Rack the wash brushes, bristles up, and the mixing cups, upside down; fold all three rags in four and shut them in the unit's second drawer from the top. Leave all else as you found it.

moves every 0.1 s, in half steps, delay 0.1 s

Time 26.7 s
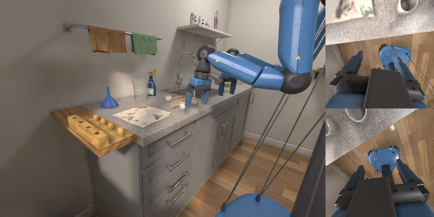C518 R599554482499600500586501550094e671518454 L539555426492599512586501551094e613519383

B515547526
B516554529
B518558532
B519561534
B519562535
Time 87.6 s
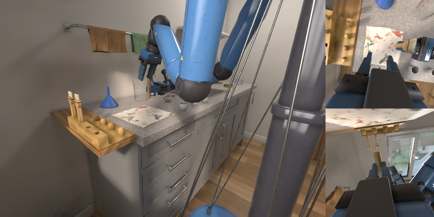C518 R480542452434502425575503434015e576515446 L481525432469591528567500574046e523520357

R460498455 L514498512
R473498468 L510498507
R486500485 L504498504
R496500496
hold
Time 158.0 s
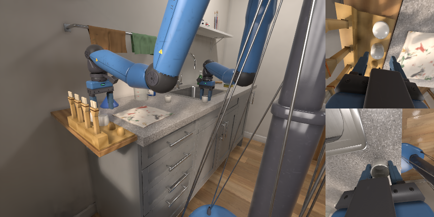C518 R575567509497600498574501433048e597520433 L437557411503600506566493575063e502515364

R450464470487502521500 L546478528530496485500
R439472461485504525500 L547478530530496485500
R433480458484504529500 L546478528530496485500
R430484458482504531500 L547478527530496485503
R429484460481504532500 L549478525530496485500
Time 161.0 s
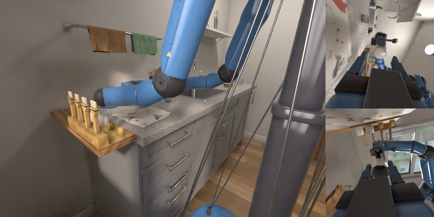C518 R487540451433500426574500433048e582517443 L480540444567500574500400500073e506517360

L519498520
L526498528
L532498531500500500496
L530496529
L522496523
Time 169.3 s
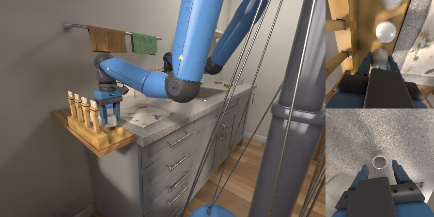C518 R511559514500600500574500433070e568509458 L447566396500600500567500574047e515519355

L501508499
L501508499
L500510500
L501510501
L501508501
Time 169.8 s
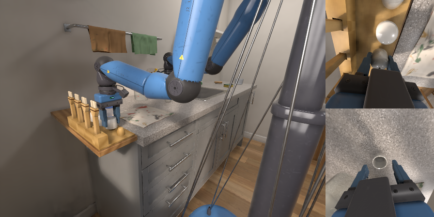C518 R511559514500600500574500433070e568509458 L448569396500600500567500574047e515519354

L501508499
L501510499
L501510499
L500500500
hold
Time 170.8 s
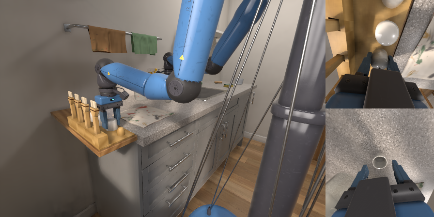C518 R511559514500600500574500433070e568509458 L448570396500600500567500574046e515519354

hold
hold
hold
hold
hold
R500504500 L500496500
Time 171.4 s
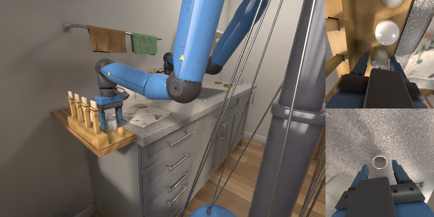C518 R511559514500600500574500433070e568509458 L448570396500600500567500574062e516519354

R500512500 L500488500
R501520499 L499478501
R502532496 L499470501
R502538496 L500464500
R501536499 L500460500
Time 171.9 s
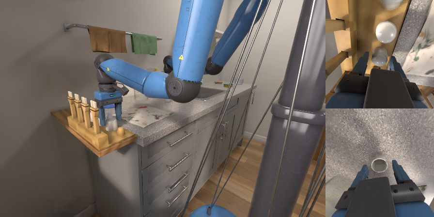C518 R511566513500600500574500433070e568509457 L448564396500600500567500574062e515519355

R501528501 L499464499
R501520501 L500472500
R500512500 L500484500
L501494499
L501498499
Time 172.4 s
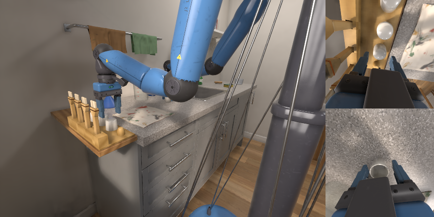C518 R512571513500600500574500433070e568509457 L448557396500600500567500574062e514519356

hold
R501500499500500500496
hold
hold
hold
R500498500500500500496
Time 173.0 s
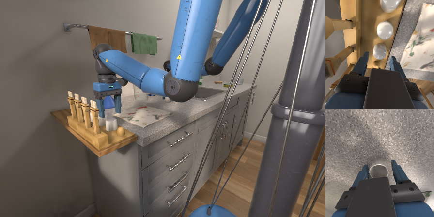C518 R512571513500600500574500433066e569510457 L448557396500600500567500574062e514519356

hold
R500498500500500500496
hold
R500500500500500500496
hold
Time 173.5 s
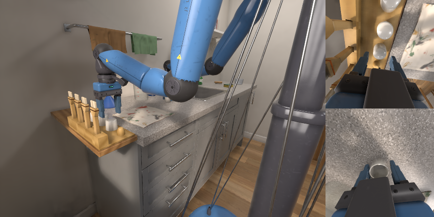C518 R512571513500600500574500433054e568509457 L448557396500600500567500574062e514519356

R500500500500500500496
hold
R500500500500500500496
hold
R500498500500500500496
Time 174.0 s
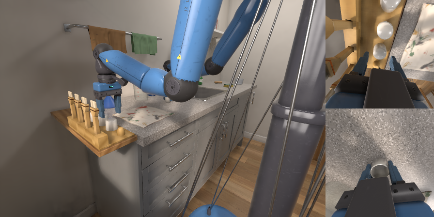C518 R512571513500600500574500433048e568509457 L448557396500600500567500574062e514519356

hold
R500500500500500500496
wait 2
R500486497500500503500 L505496509506498497500
R499472493497500506500 L512492519513498493505
R493460484493502510500 L520486530520498489500
R488456476491502514500 L527482540526496487503
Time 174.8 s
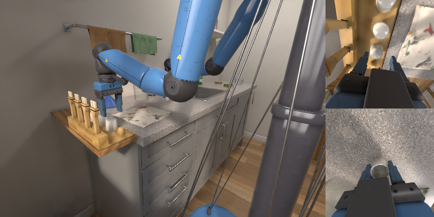C518 R511567512497600498574501433048e569510457 L449556399503600507566493575062e514519355

R484464468487502521500 L530480543530496485500
R481476463484504526500 L528478545530496485500
R480482458484504529500 L527474546530496485500
R477484455484504529500 L527474546530496485500
R477486455481504529500 L527476546530496485504
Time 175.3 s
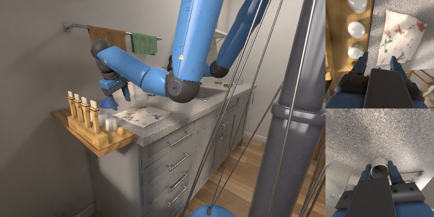C518 R506559502475596486571508430048e574513453 L457550412516593534560464571065e514519354

R477486455481504532500 L527476546532496487505
R477486455482504531500 L527476543530496485500
R480484456482504531500 L527478540530496485504
R482482454481504529500 L526480539529498484500
R482482454481502529500 L526484536527500482500
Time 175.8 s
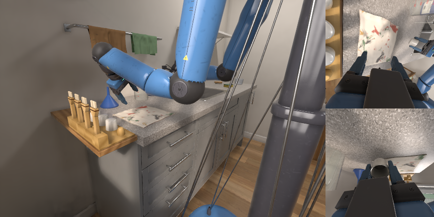C518 R500555488446579470564515425048e583517446 L465544425527574561550435557072e518520352

R480484456479500528500 L523488533526502481500
R480482456477498525500 L522492529523504478500
R480482453475494523500 L520494527522506477500
R482482451474492522500 L519496526522508477500
R484482451473492520500 L519496523522510477500
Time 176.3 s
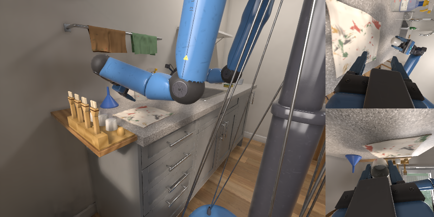C518 R494550475431555453563512423048e586518442 L471541434543552574536415538072e516520353

R484482451473490520500 L518496522522510477500
R483480453473488520500 L518496519519508476500
R484480454471490519500 L518498519519508476500
R486480453471490519500 L518498522522510477500
R484480451473490520500 L518496522522510477500
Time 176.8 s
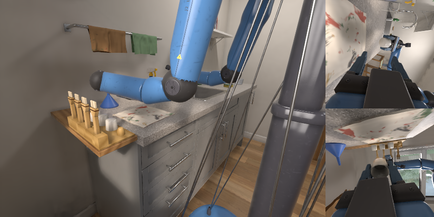C518 R490545462429527435569504427048e585518442 L476541440558524577518403517072e512519356

R484480454473490520500 L518496519521510475500
R487480457474490519500 L516496517519510476500
R491482467478492515500 L511496514515506483500
R494488479486494511500 L508498509510504488500
R496494490
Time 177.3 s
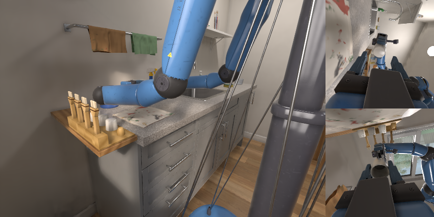C518 R487540452432502426574500432048e583517443 L479540444566502575501400501072e507517359

L503500500
R501500499499500499500
hold
hold
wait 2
L500502500
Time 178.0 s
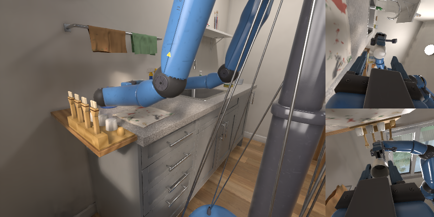C518 R487540452433500426574499433048e582517443 L480540444567500575500400500072e506517360

hold
hold
hold
L505498506
L512498513500500500497
L522500520500500500507
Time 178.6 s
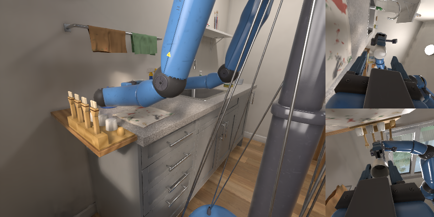C518 R487540452433500426574499433048e582517443 L480540445567500575500400500072e506517360

L529500528500500500505
L532500531
L530498529
L523498522
L514500515
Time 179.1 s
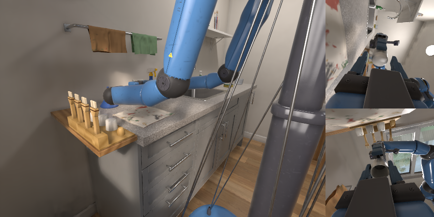C518 R487540452433500426574499433048e582517443 L488540453567500574500400500067e509518361

hold
hold
L500500500500500500496
hold
L500498500500500500496
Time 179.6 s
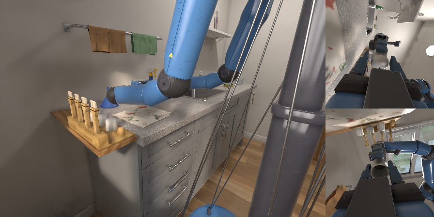C518 R487540452433500426574499433048e582517443 L490540454567500574500400500063e509518362

hold
L500500500500500500496
hold
L500500500500500500496
hold
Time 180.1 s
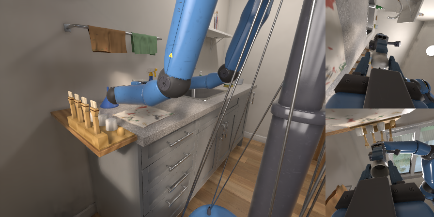C518 R487540452433500426574499433048e582517443 L489540455567500574500400500051e509518362

L501498499500500500496
hold
L500500500500500500496
R500498500
L500500500500500500496
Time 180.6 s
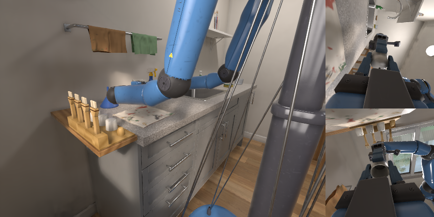C518 R487540452433500426574499433048e582517443 L489540455567499574499400500046e509518362

hold
L501500499500500500505
hold
hold
R500498500499500501522
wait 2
L500500500
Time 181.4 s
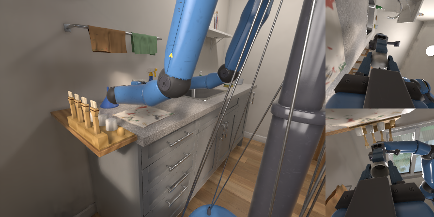C518 R487540452433500426574499433048e582517443 L489540455567499575499400500046e510518361

hold
hold
hold
hold
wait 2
R503500500
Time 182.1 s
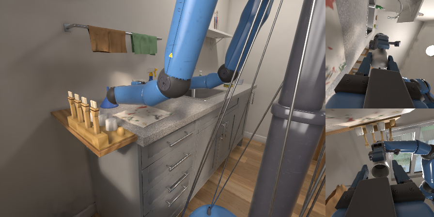C518 R487540452433500426574499433070e582517443 L490540454567499574499400500046e509518362

R508502509503500500500 L495500494
R518502519506498503500 L490500487499500501500
R525502529510498505500 L486500480498498504500
R527504532515496505500 L482500475497498506500
R521504525522496506500 L482502473496498504500
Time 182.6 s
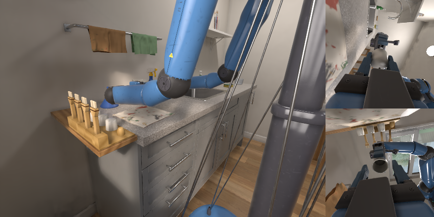C518 R491541457434502425575505434070e582517445 L487540451566502575501400501046e510518360

R512504513528494509500 L484502474494498505500
R507506504531492512500 L485504476494498508500
R503506503532494511500 L487506477493498510500
R501506501532494511500 L489506480493496510500
R500506500532492511500 L492506480491496511500
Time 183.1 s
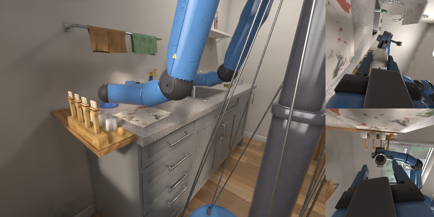C518 R493542460437515424577527442070e583517446 L483542445564510576507400507046e511518358

R501508501534492512500 L493506481490496512500
R500508503534494512500 L493504484490494512500
R500508503532494511500 L495506483490494512500
R500506503532492511500 L493508481490496512500
R500506503532494511500 L493506484488496511500
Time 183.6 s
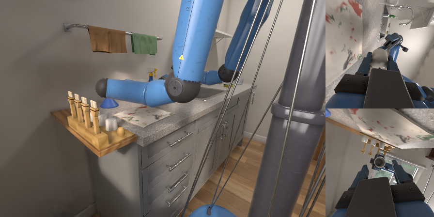C518 R493544460439532427576552460070e583517444 L481543440558524577518403517046e515519354

R498508504532494511500 L495506483488496511500
R498508504534492512500 L495506483490494512500
R498506504534492512500 L496506482490494512500
R500504506532494511500 L496508482490496512500
R500506506532494511500 L495508480490496512500
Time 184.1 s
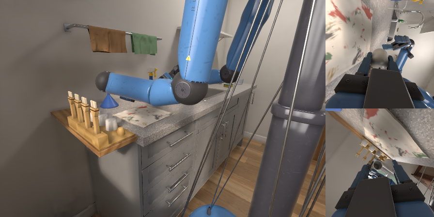C518 R493546462439548437570570487070e585518441 L479546434550540577529409529046e520520351

R498506504532494511500 L494508479490496512500
R498506504534494512500 L492508480490496512500
R501506504534492512500 L492508483490496512500
R501506504532492511500 L495508483490494512500
R498504507532494511500 L495508483490494512500
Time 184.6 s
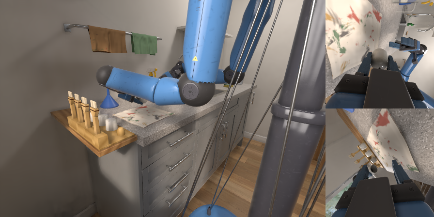C518 R493548463437558448562578512070e588519438 L477548429543552574537415538046e523520349

R498504504532494511500 L495506483488496514500
R498504504532494511500 L496506481487496512500
R497504506532492511500 L495506480488496511500
R498506504531488509500 L492506480488498511500
R500506503527486508503 L491506479488498511500
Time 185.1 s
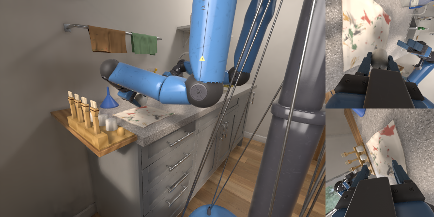C518 R492549464433565463552576540070e591520434 L476550424532565569544425549046e528520347

R499506501523482503500 L491506479487500510500
R500508497521478499500 L491508479486500508500
R499508496520474498500 L489508477486500508500
R499508496518470496496 L491508476486500508500
R499508496517470495500 L492506477486502508500
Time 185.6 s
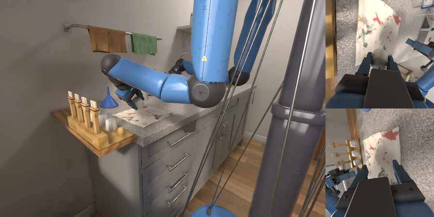C518 R492551464438571466539565565073e590520434 L473552418526575560550436558046e528520346

R502510496517470492500 L494506476484502509500
R502510496517470492500 L492506477484502509500
R502510496517470495500 L494508476484502507500
R500510497517470495500 L491508476484502507500
R499508496519470493496 L491508476484502507500
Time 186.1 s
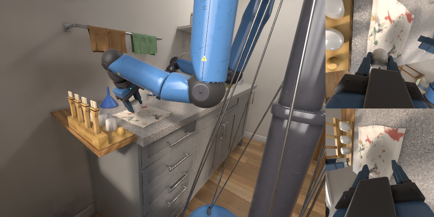C518 R492555463454581463518549585067e583518439 L471554411520586547556451567046e528520346

R499508496517470492500 L492506474484502507500
R500508497516470493500 L491506473486502508500
R500508497517468495500 L491506473486502508500
R500508497517470495500 L491506476484502507500
R500508497519470493500 L491504476484502507500
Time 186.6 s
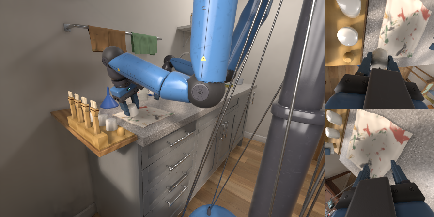C518 R492557462468588465496535593063e578517440 L468556404515593535560463571046e528520346

R500510500519470493497 L492504474484502507500
R499508499517470495507 L492504474483502508500
R499508499516470493500 L491506476483502508500
R500508497517470492500 L491506476484502507500
R500508497519470493500 L492506474487502507500
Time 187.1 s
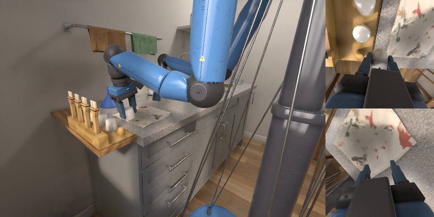C518 R492559462483595473470521593060e572515441 L466558397509598520563479575046e528520347

R499508499517470495500 L492506474487502507500
R500508500517470495497 L491506476487502507500
R500508500517470495500 L488508476487502507500
R499508501517470495506 L487510477489502505500
R497506500519470493500 L488510478490502504500
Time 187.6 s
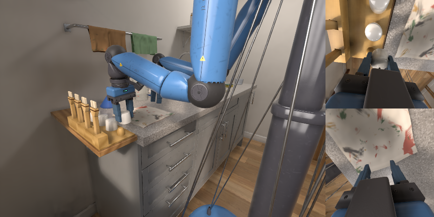C518 R491562461495599488442507581056e568514439 L463560389503600506566494575046e528520346

R499506499517470495500 L486508480493500504500
R500506500513476496500 L489506483494500503500
R501504501509486497500 L493504487
R500502500504494499500 L497500494499500501500
R500500500501498499503
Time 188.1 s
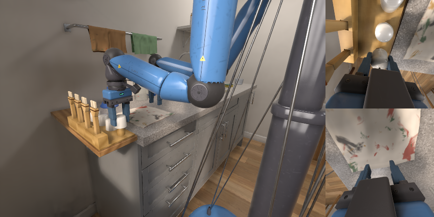C518 R491564461500600499426500568056e567514437 L460562385501600501566499575046e528520347

L501500501
hold
hold
R500500500500500500496
hold
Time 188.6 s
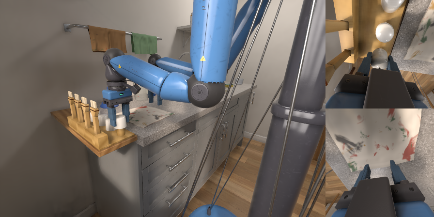C518 R491564462500600500426500567059e567514437 L460562385500600500566499575046e528520346

hold
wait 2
L501500499
L500502497
L502506496
L503508497
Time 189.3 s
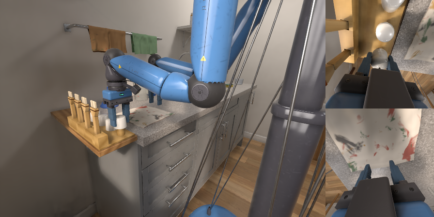C518 R491564462500600500426500567055e567514437 L460562385500600500566499575046e528520346

L501508499
L499508499
L499508499
L500508500
L501510501
